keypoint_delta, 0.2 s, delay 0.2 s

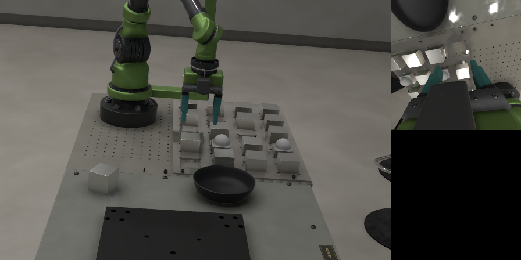R 61 607 1526, 0 100 0, -100 0 -3, 68. Camera 733, 3 39 92, 100 -8 0

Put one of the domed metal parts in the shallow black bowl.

R550538569501500500501500500
